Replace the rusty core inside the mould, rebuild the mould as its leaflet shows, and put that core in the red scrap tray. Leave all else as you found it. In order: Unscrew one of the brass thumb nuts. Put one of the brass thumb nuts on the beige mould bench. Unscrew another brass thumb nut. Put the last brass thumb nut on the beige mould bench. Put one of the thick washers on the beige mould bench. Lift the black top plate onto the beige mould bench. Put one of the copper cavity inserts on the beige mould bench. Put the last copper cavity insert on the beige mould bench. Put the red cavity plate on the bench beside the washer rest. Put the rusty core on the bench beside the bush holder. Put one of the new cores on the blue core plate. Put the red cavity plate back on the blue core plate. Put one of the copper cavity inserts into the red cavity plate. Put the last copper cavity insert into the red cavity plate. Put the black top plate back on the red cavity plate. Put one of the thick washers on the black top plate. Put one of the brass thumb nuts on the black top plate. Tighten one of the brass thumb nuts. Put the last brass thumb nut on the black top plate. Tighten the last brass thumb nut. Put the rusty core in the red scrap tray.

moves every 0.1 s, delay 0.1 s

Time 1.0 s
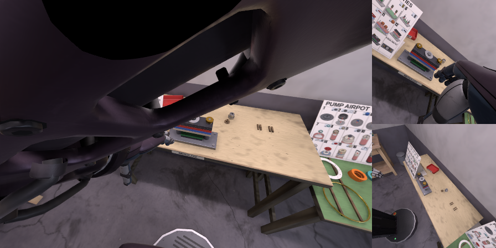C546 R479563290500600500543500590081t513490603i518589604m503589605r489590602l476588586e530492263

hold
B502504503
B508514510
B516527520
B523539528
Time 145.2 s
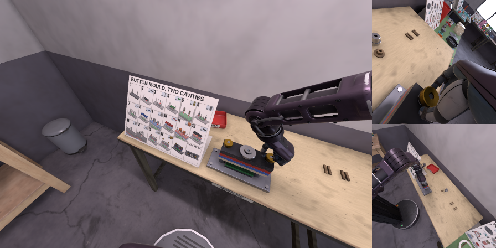C546 R571605311500600501591500458020t513516604i513561606m505537562r492534555l482533550e575519277

Rt500504500i500498499
Rt500501500i500496499
Rt500506499i501491498r500500499l500500499
Rt501511497i502485496m500500497r500500497l500500498
Rt501515496i502482495
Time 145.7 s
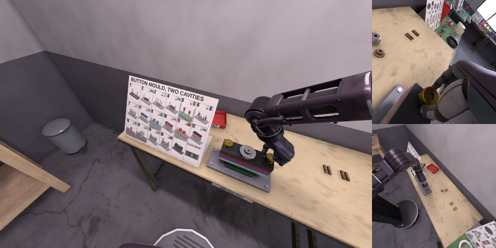C546 R571605311500600501591500458016t513519605i513559605m505537562r492534555l482533550e575519277

Rm500500497r500500498l501500498
Rm500500497r500500498l501500498
Rr500500498
Rm500500497r500500498l500500498
hold
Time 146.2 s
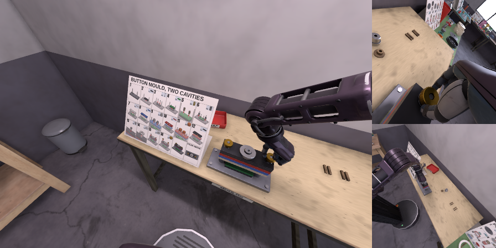C546 R571605311500600501591500458015t513520604i512558605m506537557r492534551l483533547e575519277

R498499499500498500500m500500498r500500498l500500498
R498499499500488500500e499494497
R498499499500477500500m500501498r500501498l500501498
R498498499500470499500
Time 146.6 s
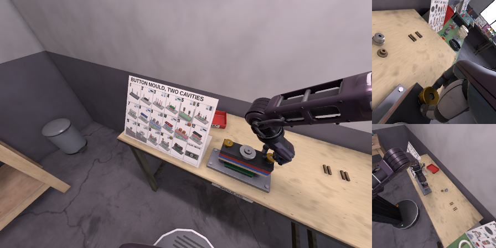C546 R571605311500600501594500466015t513520604i512558605m506537554r492534549l482533545e575518276

R498498499500469500500
R498498499500468500500
R498499500500468500500t499513497r499501499l500501499
R498498499500468500500
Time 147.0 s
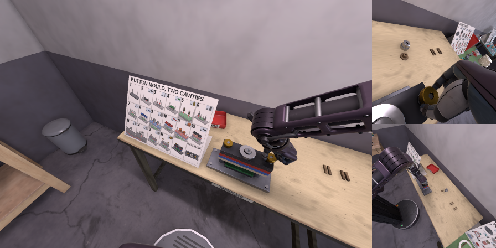C546 R572605312500600500600500507015t514520604i512558605m506538553r492534548l482534543e577515272

R498498499500468500500
R498498499500468500500e522502481
R498498499500468500500e530511477
R498498499500468500500e539521473
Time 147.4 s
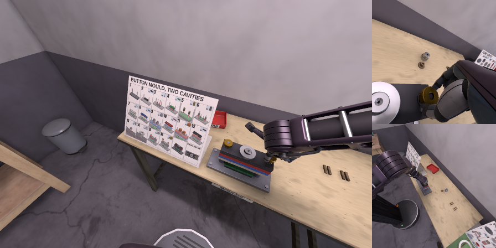C546 R572605312500600500588500547015t514520604i512559605m506538553r491535547l482535543e583514266

R498498499500468500500e542528470
R498498499501468500500e541532468
R498498499501468500500t498512497i503482495r500501500e537534465
R498497499501468500500e533535464
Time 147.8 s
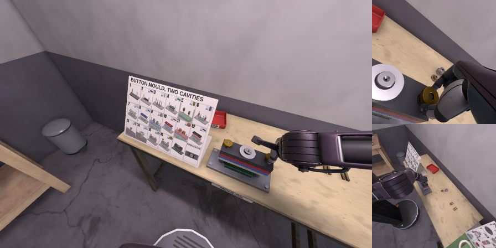C546 R571605312500600500561500579015t513521604i512559606m506538553r491535547l482535543e597523256

R498497499500468500500e528535465
R498497499500468500500e521528468
R498498499500468500500
R498498499501468500500e511514476
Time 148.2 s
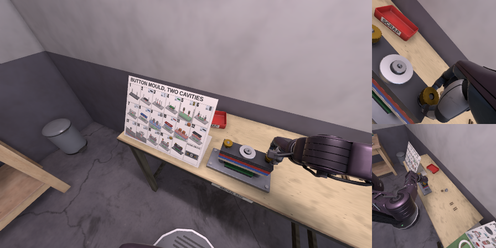C546 R571604313500600500524500597015t512521604i512559606m506538553r491536547l482535543e607535244

R498497499501468500500
R499498499500468501500
R498497499500470500500
R498497499501479500500
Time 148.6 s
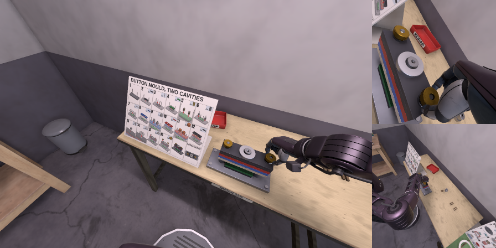C546 R571605313500600500482500598015t511520604i512559606m506538553r491536547l482535543e610539237

Rt502513497
hold
hold
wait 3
R498499499
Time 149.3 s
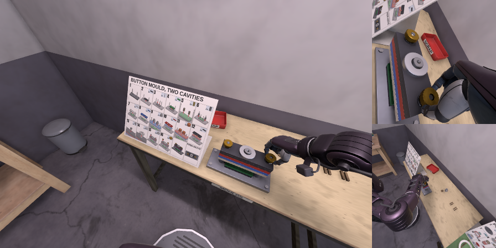C546 R570605313500600501469499595015t511520604i512558606m506538553r491536547l482535543e610538236

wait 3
Rt502508498i502490497
Rt500501500i500498500
Rt500498500i500502500
Rt500496500i500504500
Rt500493500i500508500m500500501r500499501l500499501
Rt501494500i500507500m500499505r500499504
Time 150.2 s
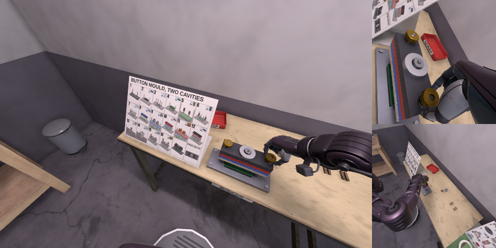C546 R570604313500600501469499595021t511517604i512562606m506538553r491536547l482535543e611538236

Ri500504500m500500505r500499503l500499503
Rt501499500i501500500m500500505r500499505
R499500500499505500500m500500505r500499504l501499505
R499499499499518500500r500499504
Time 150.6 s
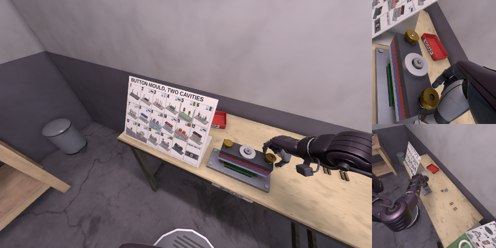C546 R571605313500600501469499595028t512512604i512567606m506537559r491534552l482534546e611538236

R499499499499531500500r500500502l500500503
R499498499500538500500
R498499500501539500500r500500501l500500501
R498499500501539500500
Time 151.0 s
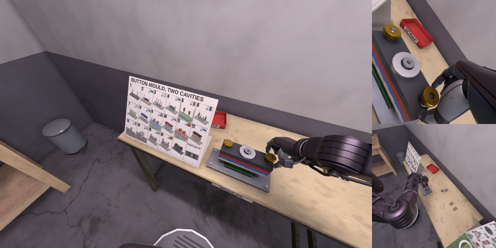C546 R571604313500600500508500600027t512512604i513567606m506537562r492534555l482533549e610539239

R498500500501540500500e489495530
R498500500500540500500e483485535
R498500500500539500500e476474538
R498500500499539500500e469468538
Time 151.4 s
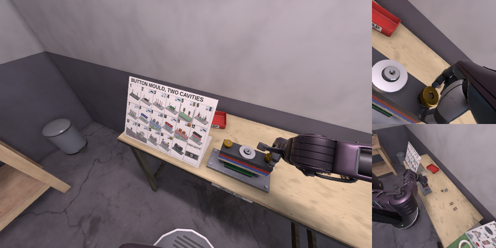C546 R571605313499600501557500582027t512512604i513567606m506537562r492534556l482533550e607538249

R499499500499539499500e464465537
R499500500499539499500e460467534
R499499500500539500500e458469532
R498500500500540500500e456472528
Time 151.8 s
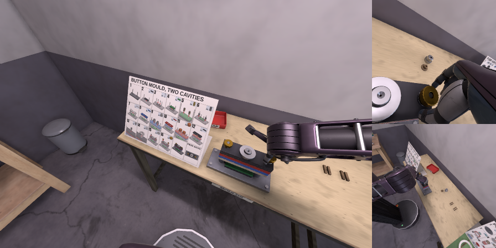C546 R571604312500600500590500545027t512512604i513567606m506537562r492534556l482533550e594525263

R498499500500540500500e456476526
R498500500500539499500e457482522
R499499500500539499500e468491518
R499499500500538500500
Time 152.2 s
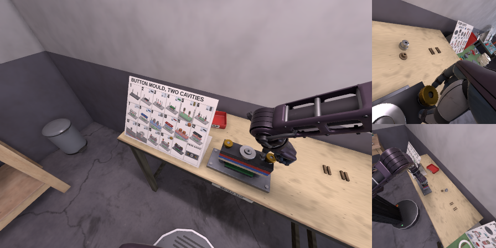C546 R571604311501600501600500494027t512512604i513567606m506537562r492534556l482533550e578516273

R499499500500534500500
R499500500499520500500
hold
hold
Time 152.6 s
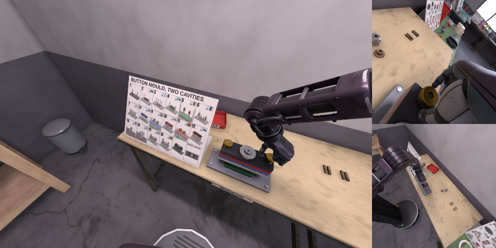C546 R571604311501600500591500458027t512512604i513567606m506537562r492534556l482533550e573518277

Rt501505500i500495500
hold
Rt500505500i499494500
Rt500504500i500493500
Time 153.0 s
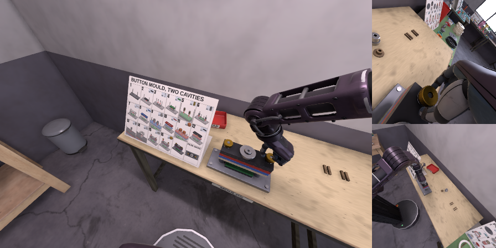C546 R571604311501600500591499458021t513516604i513562606m506537562r492534556l482533550e573518277

Rt500504500i500498499
Rt500504500
Rt500504500
Rt500502499i501494499
Rt500505499i501490499m500500498r500500498l500500498
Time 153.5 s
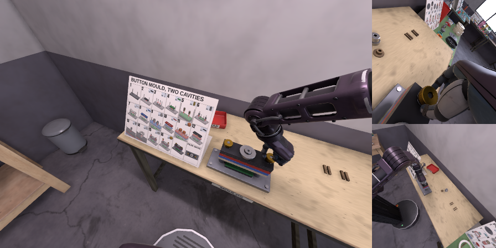C546 R571604311500600500591499458017t513520605i512562605m506537562r492534556l482533550e573518277

Rm500500497
Rr500500497l501500498
Rt501506499m500500497l501501498
Rr500500498
Ri501491498m500500497r500500498l500500498
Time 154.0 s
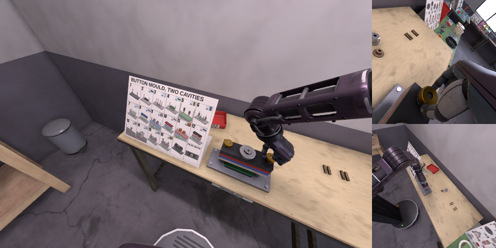C546 R571604311501600500591499458016t513520604i512560606m506537558r492534553l483533547e573518277

Rt501508498i502489497r500500498l500500498
Rt501510498i502487497m500500498r500500498
R498499500501491500500t501512497i502486496m500500498r500500498l500500498
R498499500501479500500t501513497i502484496m500500498r500501498l500501498e501491494
R498499500500471500500
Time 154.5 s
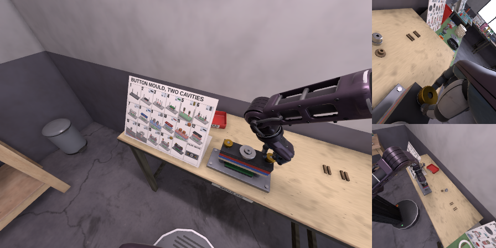C546 R571604311501600500593500464015t513521604i512559605m506537555r492534549l482534544e573518277

R498499500500468500500m500501498r500501499
R498500500500468500500r500501499
R498500500500468500500
R497499500500468500500
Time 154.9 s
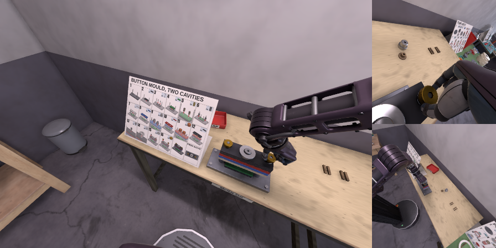C546 R571605312500600500600500504015t513521604i512560605m506538552r492535548l482535543e575514274

R497499500500467500500
R497499500500467500500e524504481
R497499501500467500500e533513478
R497499501500467500500r500501499e538518475
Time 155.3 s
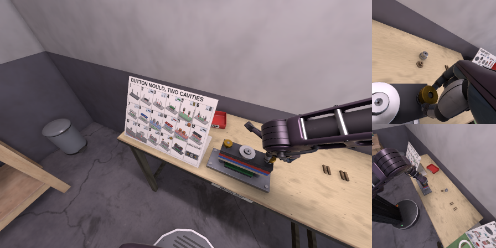C546 R571605312501600500589499545015t512522604i512560605m506538552r492535548l482535543e581513268

R496499500500468500500e539523472
R496499500500468500500e540529469
R497499500500467501500e540534465
R497499500500467501500e536535465
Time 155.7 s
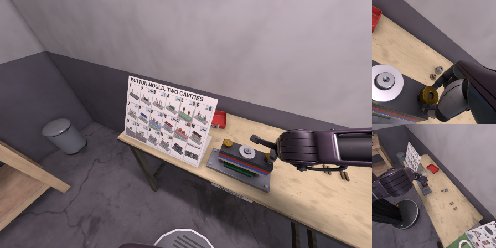C546 R571604312501600500564500577015t511522604i512560606m506538552r492536547l482535543e595521258

R496499500501467500500e531535465
R496498500501467500500e525534467
R496498500500467500500e519529469
R496498500500467500500
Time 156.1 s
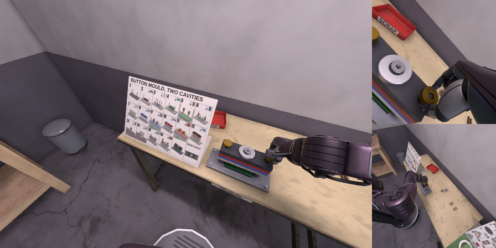C546 R571605313500600500526500596015t510522604i512560606m506538552r492536547l482535543e606534245

R496498499500467500500t505512497
R496498499500468501500e506507483
R496498499500468501500
R495498499501477501500
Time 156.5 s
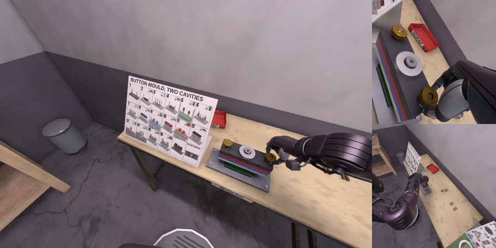C546 R571604313501600500484500599015t511521604i512560605m506538552r492536547l482535543e610539237

hold
hold
R495498498500499500500
hold
hold
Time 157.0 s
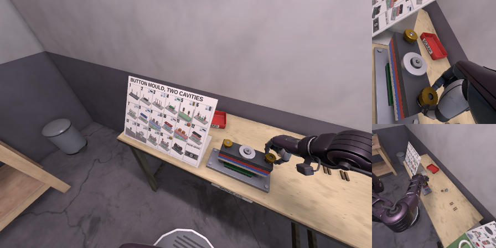C546 R570604313500600501470499595015t511521604i512559605m506538552r492536547l482535543e610539236

hold
R498499499500500500500
hold
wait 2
R498499499
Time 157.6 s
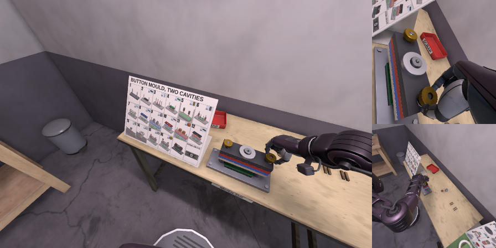C546 R571604313500600501470499595015t512521604i512559605m506538552r492536547l482535543e611540235

hold
R498499499
hold
hold
R498499499
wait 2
Ri502487497
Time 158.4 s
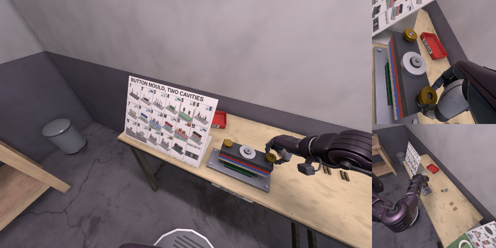C546 R571604313500600501470499595016t513521604i513559606m506538552r492536547l482535543e611540236

Rt502506499i501494499
Rt500499500i500501500
Rt500497500i500502500
Rt500495500i500504500
Rt500492500i500507500m500499503r500500501l500499502
R499500500t500494500m500499505r500499503l500499504
Ri500503500m500500505l500499504
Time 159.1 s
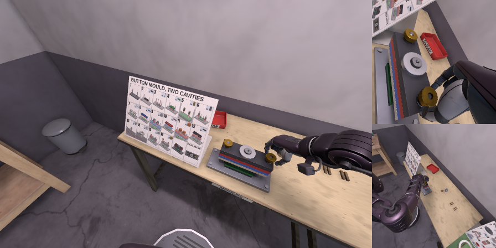C546 R571604313500600501470499595023t512515605i512564606m506538553r492536547l482534543e611540236

Rm500500505r500498505
R497499499499510500500i500499500m499500505r500500503
R495499498499524500500r500500503l500500501
R494499498500534500500r500500502l500500501
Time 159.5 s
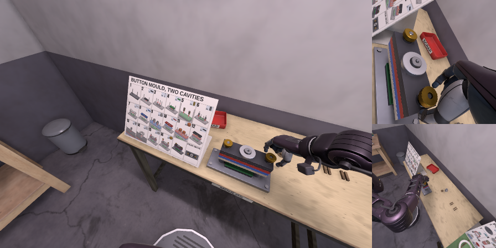C546 R571604313500600500473500596028t512512604i512567606m505537560r492534552l482533547e611540236

R496499500501538500500l500500501
R498499500501539500500r500500501l500500501
R498499501501539500500r500500501l501500502
R498500500500539500500e487492532
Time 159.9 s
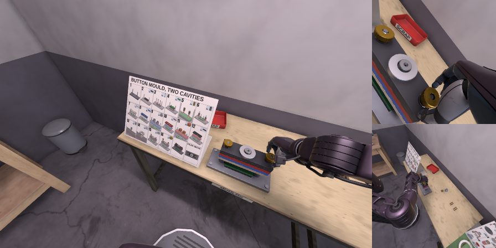C546 R571604313500600500520500598028t512512604i512567606m505537562r492534554l482533549e610541241

R498500501500539500500e480480536
R498500500500540500500m500500501e473470539
R498500500500539499500e468466538
R498500500499539500500e463466536
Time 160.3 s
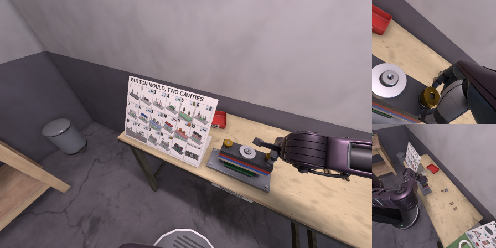C546 R571604313500600501565500576028t512512604i512567606m505537562r492534555l482533550e603535254

R498500500499539500500e460468533
R499500500500539500500e458470530
R499499500500539499500e457473527
R499500500500539499500e457477524
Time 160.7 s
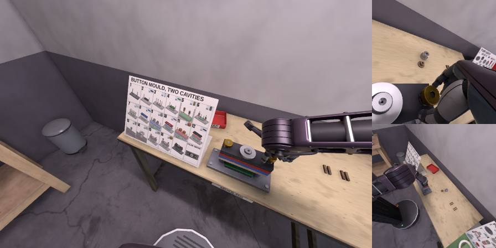C546 R571604312500600501594500534028t512512604i512567606m505537562r492534555l483533550e589522267

R498499500500539500500e461484520
R498499501500539500500
R498499501500538500500
R499501500499528500500e493507510
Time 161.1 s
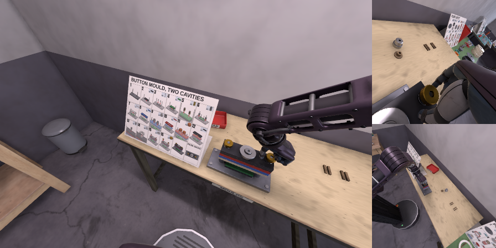C546 R571604312500600501598500482028t512512604i512567606m505537562r492534555l483533550e575516275

hold
R499499499
R498499499500500500500t500503500i500497500
Rt500505500i500495500
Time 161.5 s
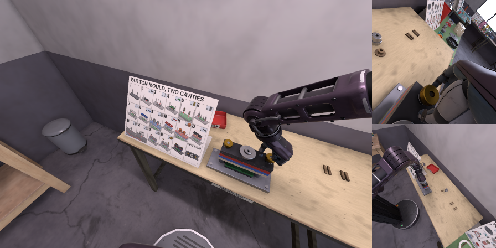C546 R570605312500600500591500459028t512512604i512567606m505537562r492534555l483533550e573518277

Ri500494500
Rt500505500i500499500
Rt500504500
Rt500504500
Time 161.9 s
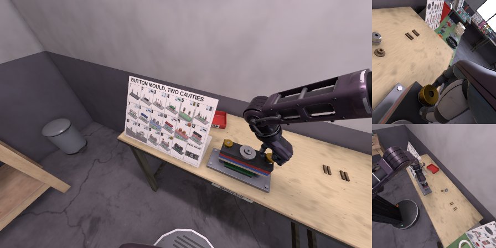C546 R570604312500600500591500458021t512517605i512564606m505537562r492534555l483533550e573518278

Rt500504500
Rt500504500
Rt500504500
Rt500504500
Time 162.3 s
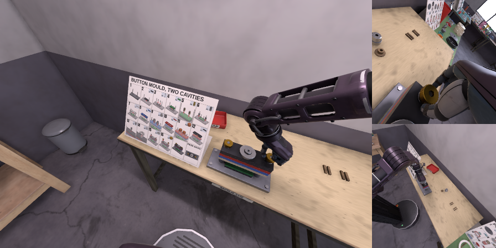C546 R570604312500600500591500459017t512522605i513565606m505537562r492534555l483533550e573518278

Rt500504500
Rt500503499i500493499
Rt501508497i501487497m500500497r500500498l500500498
Rt501514495i502482496
Rr500500498l500500498
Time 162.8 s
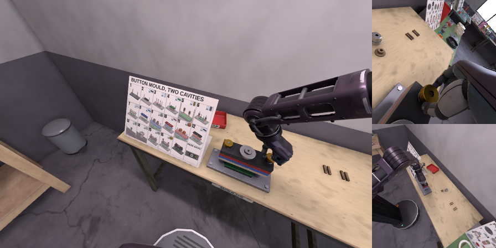C546 R570605312500600500591500459014t513524604i512563605m505537561r492534554l482533549e573518278

Ri502485497m500500497r500500498l500500498
Rr500500498
Rm500500497r500500498l500500498
R499499500500492500500
R499499500500480500500m501500498r499500498l500501498
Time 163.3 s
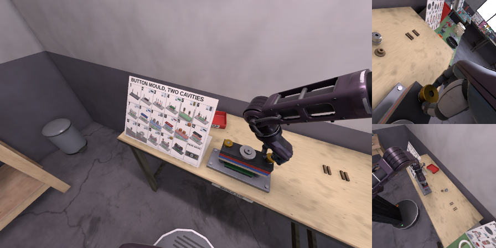C546 R570605312500600500591500458013t513524604i513563605m505537557r492534551l482533546e573518278

R499498499500471500500
R499498499500469500500m500500498r500500498l500501498
R499498500500468500500
R498498501501468500500e508491487
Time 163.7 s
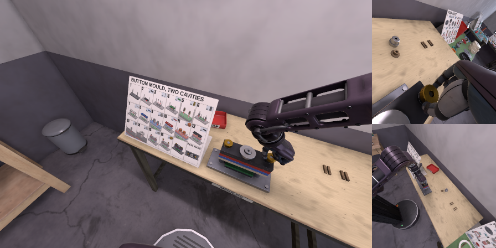C546 R571604312500600500599500489013t512524604i512563605m506537555r491534549l482534544e575516275

R498498501501468500500m500501498r500501499l500501499
R498498501500468500500
R498498501500468500500e522502482
R498498501500468500500e529509479
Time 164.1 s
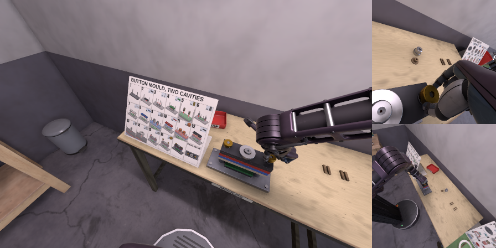C546 R571604312500600500595500531014t511524604i512563605m505538553r492535548l482535543e579513270

R497498501500468500500t503513496r500501499e537518475
R497498501501468500500e541526472
R497498501501468500500e542532469
R497498501501468500500e540534466
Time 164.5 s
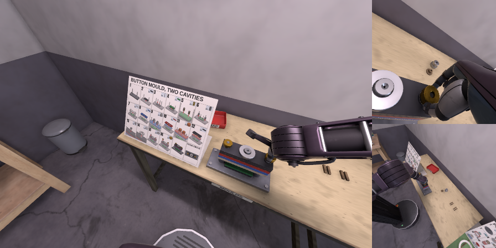C546 R570604312500600500574500567014t510524604i512563605m505538552r492536547l482536543e591519261

R497498501500468500500e535536465
R497498501500468500500t505514496e530535465
R497498502500468500500e524531467
R497498502500468501500
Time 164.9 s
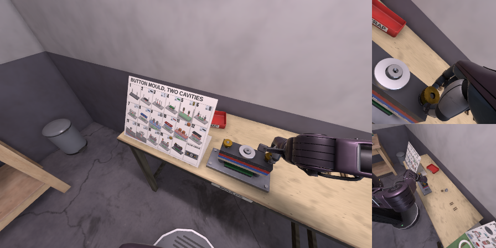C546 R570604313501600500541500591014t510524604i512562605m505538552r492536547l482536543e604532249

R496498502500468501500e512516475
R496498501500467501500
R496498501500468501500
R496498501500468501500i502488497
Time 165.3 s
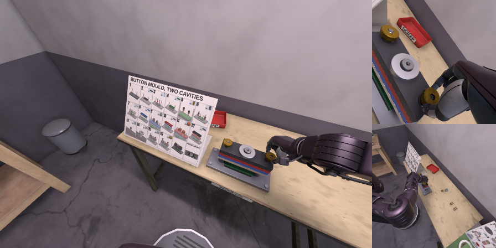C546 R570603313501600500500500600015t511522604i512561605m505538552r492536547l482536543e609538240

R496497501501476501500e503503493
hold
Rt504517495i501491498
hold
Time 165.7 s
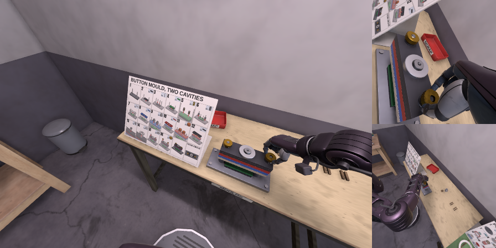C546 R569604313500600501469499595015t512521605i513559605m505538552r492536547l482536543e610539237

hold
R497499501500500500500
hold
hold
R498500500500500500500
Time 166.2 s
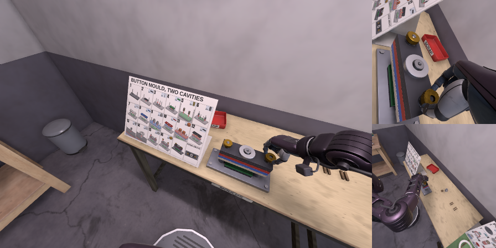C546 R570604313501600501468499595015t513521605i513559605m505538552r492536547l482536543e611539237

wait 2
Rt503518494
hold
R499500500500500500500t503516495
hold
